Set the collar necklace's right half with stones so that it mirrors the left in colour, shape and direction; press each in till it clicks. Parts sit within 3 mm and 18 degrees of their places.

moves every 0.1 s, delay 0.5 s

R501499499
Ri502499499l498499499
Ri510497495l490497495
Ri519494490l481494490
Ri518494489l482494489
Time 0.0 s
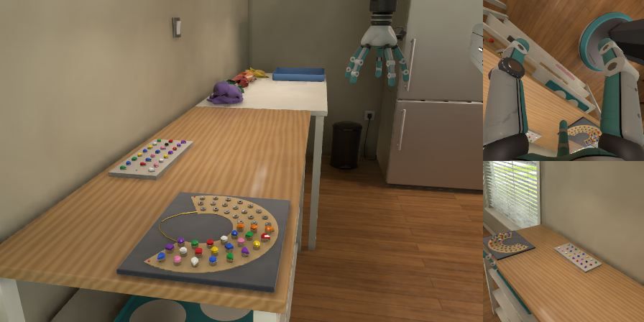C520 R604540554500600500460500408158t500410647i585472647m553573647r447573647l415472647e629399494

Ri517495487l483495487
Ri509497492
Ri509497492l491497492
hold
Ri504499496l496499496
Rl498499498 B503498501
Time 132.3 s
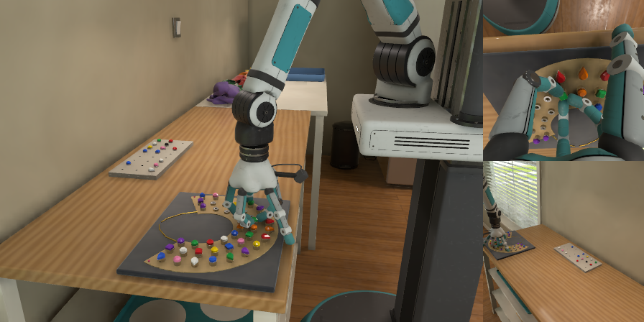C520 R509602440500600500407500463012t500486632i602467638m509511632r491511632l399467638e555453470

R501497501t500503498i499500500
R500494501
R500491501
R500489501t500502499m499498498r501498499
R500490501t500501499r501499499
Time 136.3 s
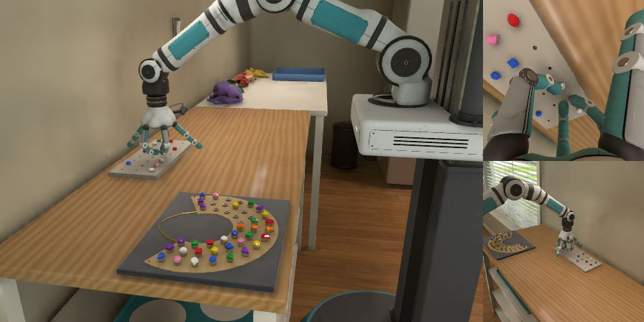C520 R440596540501600500490500400021t500481633i613463629m511515632r489515632l387463629e526482519

hold
R500505500
R500512500
R500515500
R501513500
R502507500
R502502500
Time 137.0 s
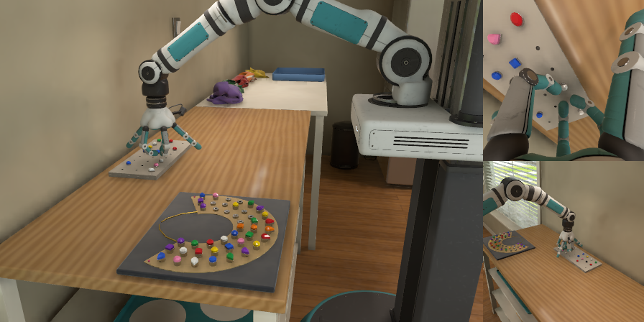C520 R439596540500600500490500400021t500481633i613463629m511515632r489515632l387463629e525483519

hold
Rt500502500m499499500r501499500
Rt500505500m497496500r503496500
Rt500505500
Rt500505500m497496500r503496500
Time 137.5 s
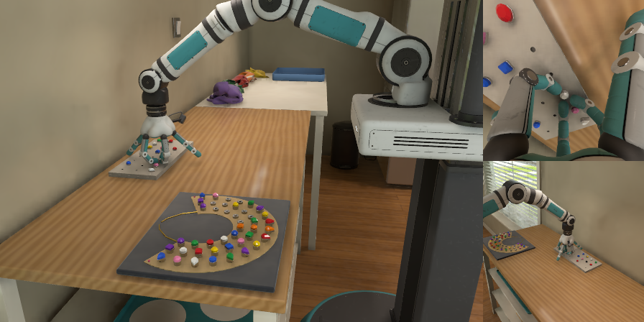C520 R439603540500600500490500400021t500481633i613463629m511515632r489515632l387463629e524487520

Rt500502499m499499499r501499499
Rt500507494i498501502m496495495r504495495l503501503
Rt500511490i495502505m494491491r506491491l506502505
R501498501t500511491i493502506m494491492r506491492l506502505
R501496501i493502506m494491493l506502505
R501492500t500511491i494502505l506502505
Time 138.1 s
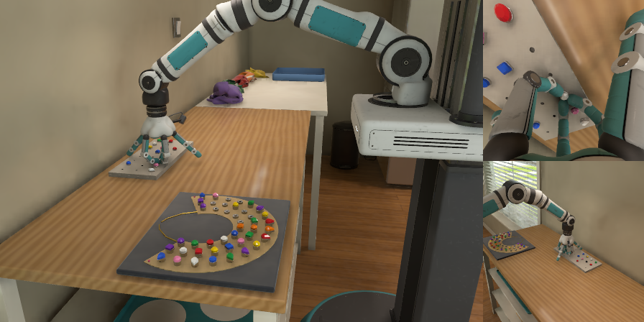C520 R439603540500600500490500400012t500487633i613463629m508512633r492511633l387463629e524486520

R501489500i494502505r507491493l506502505
R501486500r507492493l506502504
R501484501
R501489501t500510492l503501502
Ri499500501l505502503
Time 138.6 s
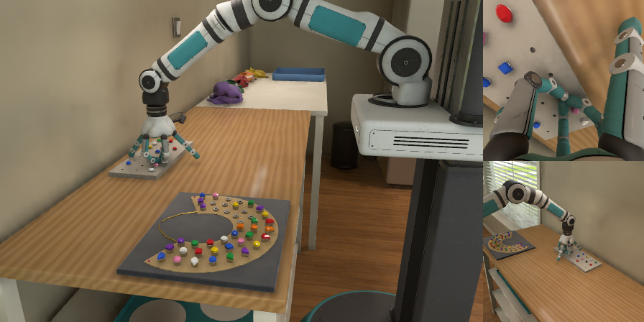C520 R439602540500600500490500400010t500488632i606466636m507511632r492510631l394466635e524486520

Rr506493493
Rm495492493
R502498499t500509493r506493494l503501501
R505493494500498500500l503501501
R508488488500495500500l503501501
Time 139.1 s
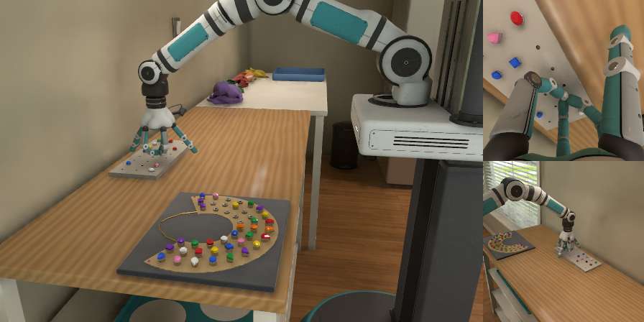C520 R439596540500600500490500400009t500488632i601467639m508511632r492510632l401468640e525483519

R516487476500492500500l503501501
R523490464500490500500
R530492452500489500500
R535493445499489500500
R538494442499489500500
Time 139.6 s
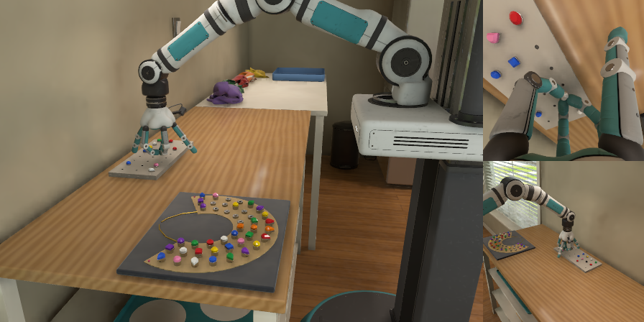C520 R440595538500600500492500400009t500488632i599468641m508511632r492510632l408470644e527480518

R538496441500489499500
R537498441500489499500
R537500442499489500500
R537501443499489500500
R536502443499489499500
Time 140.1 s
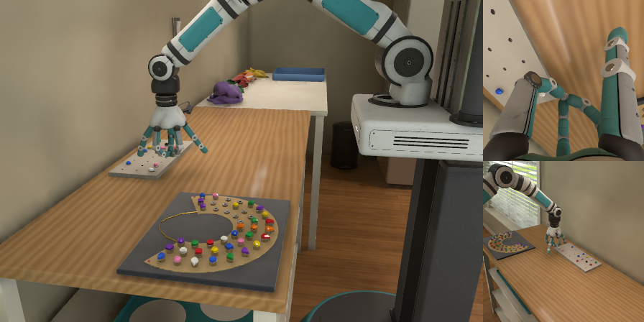C520 R452591518500600500509500400009t500488632i599468641m508511632r492510632l411471645e534466509

R532505450499489499500
R527507459500489500500
R519507473500492500500
R511508485499495499500
R505506494
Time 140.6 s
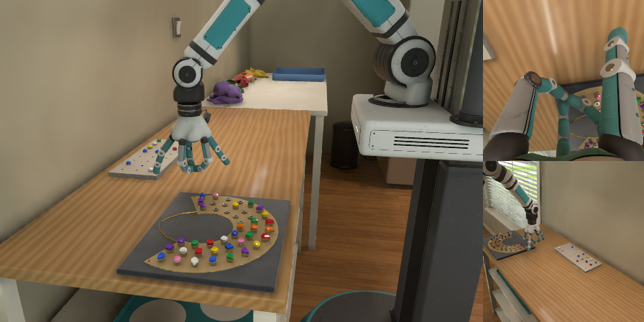C520 R474590482500600500532500405009t500488632i599468641m508511632r492510632l411471645e546454491

R502503497499499500500
hold
R502499500
hold
hold
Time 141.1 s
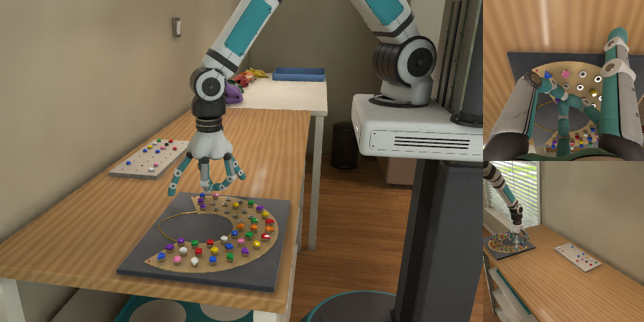C520 R484594466500600501545500411009t500488632i599468641m508511632r492510632l411471645e548454485

hold
hold
hold
R500506501t500506496m496494496r505496496
R500512500t500505497m497496497r504497497
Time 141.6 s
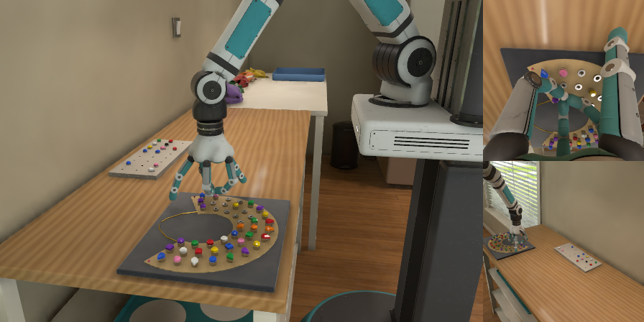C520 R485595465501600500546499411009t500488632i599468641m508511632r492510632l411471645e547454484

R501513500t500504498m498497498r503498498
R502509500t500503498
R501506501t500502498m499498498r502499499
R501505501i502499498r501499499l498499500
R501505501i503499498l497499499
R501506501t500501499i504499497l495498498
R501506501i506498496m499499499r501499499l494498497
